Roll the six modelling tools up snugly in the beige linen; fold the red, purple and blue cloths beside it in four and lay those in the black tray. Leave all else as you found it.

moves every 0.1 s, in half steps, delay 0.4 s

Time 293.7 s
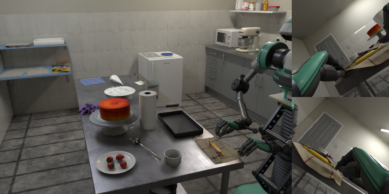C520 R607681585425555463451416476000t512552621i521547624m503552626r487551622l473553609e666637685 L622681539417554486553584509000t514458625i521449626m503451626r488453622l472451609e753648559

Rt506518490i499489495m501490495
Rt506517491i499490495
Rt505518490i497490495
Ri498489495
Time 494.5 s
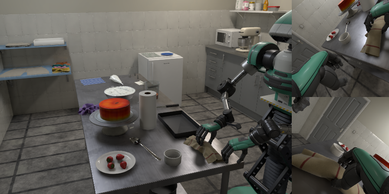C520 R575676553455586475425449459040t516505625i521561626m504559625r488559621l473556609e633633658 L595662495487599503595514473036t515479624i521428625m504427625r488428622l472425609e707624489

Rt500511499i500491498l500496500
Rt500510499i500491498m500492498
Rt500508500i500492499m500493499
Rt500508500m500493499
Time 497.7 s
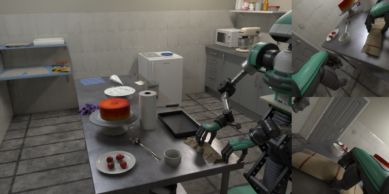C520 R575676553455586475425449459044t513500624i521559628m504558628r488559621l472552609e633633658 L595662495487599503595514473036t515479624i521428625m504427625r488428622l472425609e707624489

Rl500501500
Rm500500499l500501500
hold
Rl500501500
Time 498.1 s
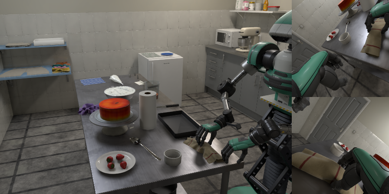C520 R575676553455586475425449459044t513500624i520560628m503559628r488559621l472554609e633633658 L595662494487599503595514473036t515479624i521428625m504427625r488428622l472425609e707624489

R501500503501500498500i500501500
R503500503501500496500
R505500504501500496500l501500500
R508498503501500496500
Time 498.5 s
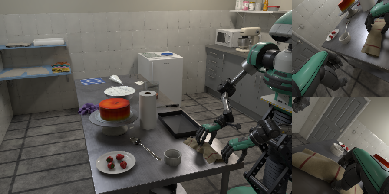C520 R575676553455586475425449459045t513500624i520560628m503559628r488559621l472555609e633633658 L595662494487599503595514473036t515479624i521428625m504427625r488428622l472425609e707624489

R508498503504500495500
R506500502504500495500
R506500502501500496500l500501500
R506500502501500496500
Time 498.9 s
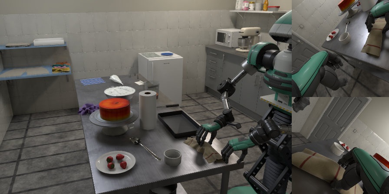C520 R576676554457587476424451458045t513500624i520561628m502560628r488559621l473555609e633633659 L595662494487599503595514473036t515479624i521428625m504427625r488428622l472425609e707624489

R506500502502500494500m499500500
R506498502502500494500l501500500
R507498505503500497500
R507500505503500497500m501500500
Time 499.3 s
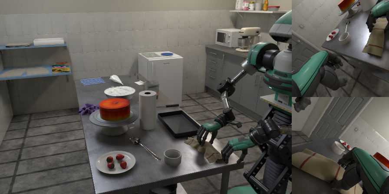C520 R577676555460589478422455457045t513500624i520561628m502560628r488559621l473556609e633632659 L595662494487599503595514473036t515479624i521428625m504427625r488428622l472425609e707624489

R505502504502500494500
R506500502502500494500
R506498502503500497500
R506500502503500497500
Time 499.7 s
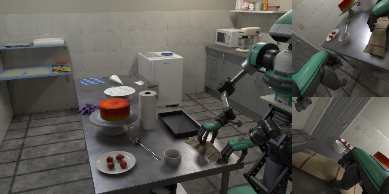C520 R579676555463590480421457456046t513500624i520561628m502561628r487559621l474556609e632632660 L595662494487599503595514473036t515479624i521428625m504427625r488428622l472425609e707624489

R505500504501500496500
R505500504501500496500
hold
hold
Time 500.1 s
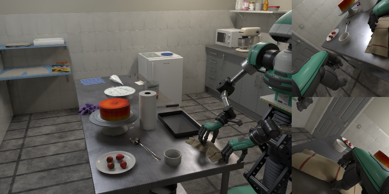C520 R580677556466592481419461456046t513500624i520561628m503561628r487559621l474556609e632632660 L595662494487599503595514473036t515479624i521428625m504427625r488428622l472425609e707624489

hold
R500498500501500498500t502515500i501514498m502516497r500518500l499524500
R498496499501500496500t502510500i501521498m503524496r500524500l499529500
R496492499503500497500t501501500i501525498m502526497r500527500l499525500
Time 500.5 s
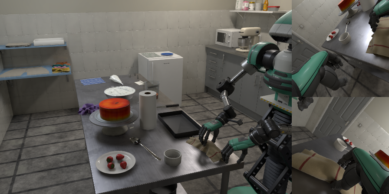C520 R580677556467593482419462455046t513500624i520561628m503561628r487559621l474556609e632632660 L595662495487599503595514473036t515479624i521428625m504427625r488428622l472425609e707624489

R496490499504500495500m500516499l501513499
R496488499505500493500i500508499m499507500r500508500
R496486499505500493500m499501501
R496482499505500491500l500502500
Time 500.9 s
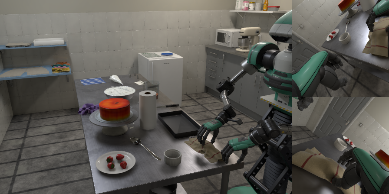C520 R580676556469593483418464455058t515509625i521581626m505583625r487582622l472583610e631631660 L595662495487599503595514473036t515479624i521428625m504427625r488428622l472425609e707624489

R494478498506500489500
R494476500507500487500l500502499
R496478501507500487500l500502499
R496476501507500487500
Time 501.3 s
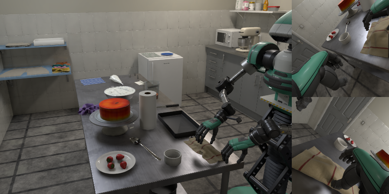C520 R579673556475596487416471454070t515504625i521589625m504589625r487589622l473589609e629629658 L595662495487599503595514473036t515479624i521428625m504427625r488428622l472425609e707624489

R496478501507500487500
R496482499506500489500
R498488499505500493500
R498492499
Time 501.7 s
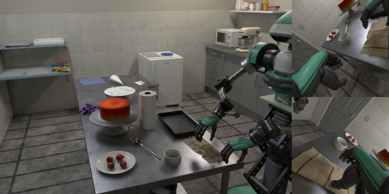C520 R579669556482598491414480453070t515504625i521589625m504589626r487590622l474588609e626626657 L595662494487599503595514473036t515479624i521428625m504427625r488428622l472425609e707624489

R499496502501500498500
hold
hold
R499498504t500497500i500504500m500504500r500504500l499506498 L498500506500504500500
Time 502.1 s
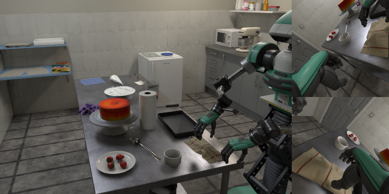C520 R578666556488599494413486452070t515504625i521589625m504589626r487590622l474588609e625625655 L595662494487599503595514473036t515479624i521428625m504427625r488428622l472425609e707624489

R498496512500498500500t500495500i500505500m500505500r500505500 L495498513501508498500
R494492523500496500500l499507498 L489500526499514497500
R492490535500494500500e495486539 L484500535497518497500
R489488545500492500500 L478504545498524495500
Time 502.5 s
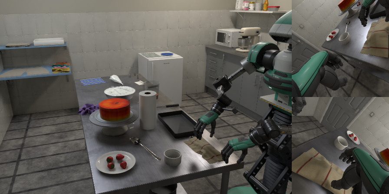C520 R578666556488599494413487452071t515503625i521590625m504590626r487590622l473589609e624625655 L595662495487599503595514472036t515479624i521428625m504427625r488428622l472425609e707624489

R487486550500490500500 L473504554499528496500
R486484552500490500500 L469504557498528495500
R486482552498490499500 L470502555498528495500
R486484552498490499500 L470504555497530497500
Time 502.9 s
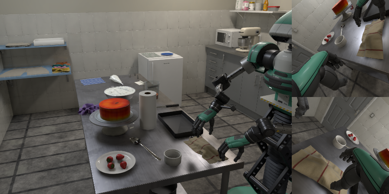C520 R577664563488599493415486449080t514499625i521594625m504594626r487594622l472595607e624622662 L592663502490599504591511460036t515479624i521428625m504427625r488428622l472425609e701625491

R488486553500490500500 L470506555499530497500
R490488552500492500500 L469508559499528497500
R492488548499492502500 L468508561497528497500
R492490548497492501500 L466510567497528497500
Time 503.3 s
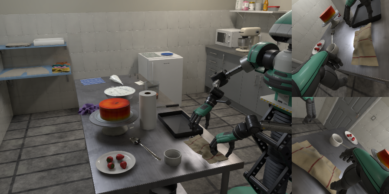C520 R574661574489599492419486443080t514499625i521594625m504594626r487594622l472596607e625618674 L586664513494600504581507442036t515479624i521428625m504427625r488428622l472425609e689624496

R493492551497490501500 L464510568497528497500
R492494552499490502500e513468547 L465512570496530499500
R493494551499492502500e513466543 L466512568496530499500
R492494546497494501500 L467514563498526499500
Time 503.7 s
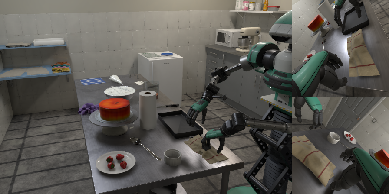C520 R572658584488599490423484438080t514499625i521594625m504594626r487594622l472596607e627614684 L579666526498600503567504426036t515479624i521428625m504427625r488428622l472425609e677623503

R494498542498494499500 L469518557498522499500
R496498535500494500500 L475522548498516499500
R497498527 L482524540498512499500
R498498518 L488526528
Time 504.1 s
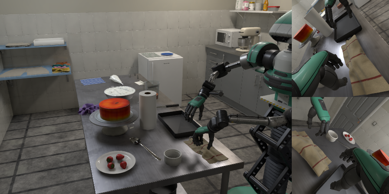C520 R570657595487599488427483433080t514499625i521594625m504594626r487594622l472596607e630607693 L572669540500600501550501414036t515479624i521428625m504427625r488428622l472425609e664617515

R500498513 L495528520
L499526510
R501498504 L501526504
L499524502
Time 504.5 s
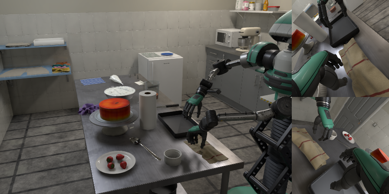C520 R569657600488598488429483432080t514499625i521594625m504594626r487594622l472596607e632604698 L567674549501600500542500409036t515479624i521428625m504427625r488428622l472425609e656612525

R499498502 L498520499
L499514502
R499500502 L500508500
hold
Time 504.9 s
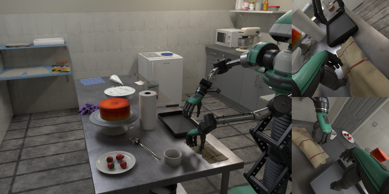C520 R569657602488598488429483432080t514499625i521594625m504594626r487594622l472596607e633604699 L567680550501600500542500409036t515479624i521428625m504427625r488428622l472425609e654612529

hold
hold
L499500502499496502500
L499502504499492502500
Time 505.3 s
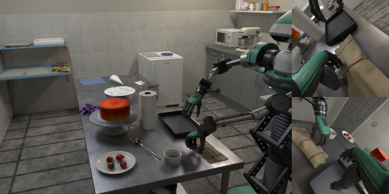C520 R569657602488598488429483432080t514499625i521594625m504594626r487594622l472596607e633604699 L567682550501600500542500409036t515479624i521428625m504427625r488428622l472425609e653611530

L497504508500488500500
L496502511500486500500
L498502512499486502500
L499502508499490502500
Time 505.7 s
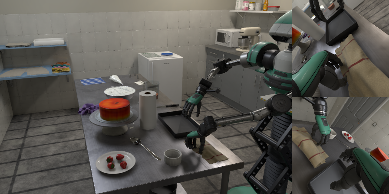C520 R569657602488599488429483432080t514499625i521594625m504594626r487594622l472596607e633604699 L567682551500600500545500411036t515479624i521428625m504427625r488428622l472425609e655613529

L499500504
hold
hold
hold
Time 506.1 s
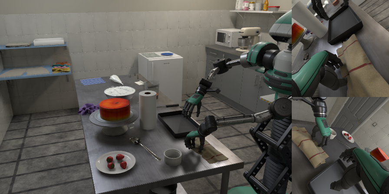C520 R569657602488599488429483432080t514499625i521594625m504594626r487594622l472596607e633604699 L566683553499600499553500415036t515479624i521428625m504427625r488428622l472425609e658617528

L500500500
L500504500
L500506500
L500506500
L501506498
L503508499
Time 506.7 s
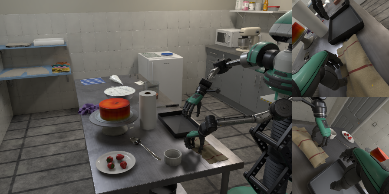C520 R569657602488599488429483432080t514499625i521594625m504594626r487594622l472596607e633604699 L566683553499600500553500415036t515479624i521428625m504427625r488428622l472425609e657616528

hold
hold
hold
hold
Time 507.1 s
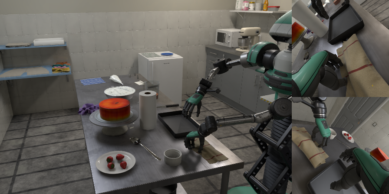C520 R569657602488598488429483432080t514499625i521594625m504594626r487594622l472596607e633604699 L566684553499600500553501415036t515479624i521428625m504427625r488428622l472425609e657616528

Lt500496500i500505500m500504500r500505500l500504500
hold
Lm500504500r500505500l500505500
Lt500497500i500505500m500504500r500505500l500505500
Lt500497500m500504500r500505500l500505500
Lt500496500i500504500m500504500r500505500l500506500
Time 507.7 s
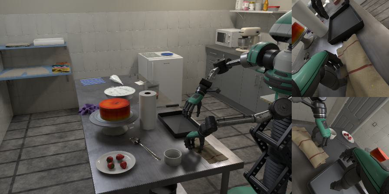C520 R569657602488598488429483432080t514499625i521594625m504594626r487594622l472596607e633604699 L566684553499600500553501415031t515477624i521431625m504430625r488431622l472428609e657616528

Lt500496500i500505500m500505500r500505500l500506500
Lt500496500r500505500l500506500
Lt500496500i500504500m500505500r500505500l500506500
Lt500495500i500504500m500505500r500505500l501506500
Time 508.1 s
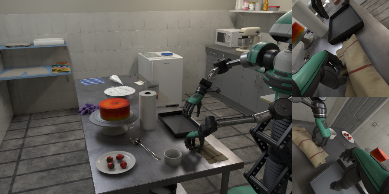C520 R569657602488598488429483432080t514499625i521594625m504594626r487594622l472596607e633604699 L566684553499600500553500415024t515474624i521436625m504435625r488437622l472434610e657616528

Lt500495500i500504500m500505500r500505500l501506500
Lt500495500i500504500m500505500r500505500l500506500
Lt500495500i500505500m500505500r500505500l500506500
Lt500494500i500505500m500505500r500505500l500505499
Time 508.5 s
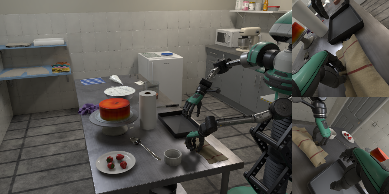C520 R569657602488598488429483432080t514499625i521594625m504594626r487594622l472596607e633604699 L566683553499600500553500415015t515471624i521441625m504441625r488443622l472442610e657616528

L500506500t500494500i500505500m500505500r500505500
Lt500493500i500505500m500505500
Lt500493500i500505499m500505500
Lt500492500
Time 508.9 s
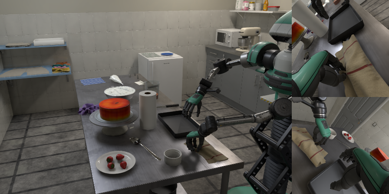C520 R569657602488598488429483432080t514499625i521594625m504594626r487594622l472596607e633604699 L566683553499600500553500415005t515466625i521447625m504447625r488450622l472450609e657616528

L503508499t500493499m500502499
Lt501489496i499506498m500503498
Lt501484495i499509497m500505498
Lt502483494i499510496
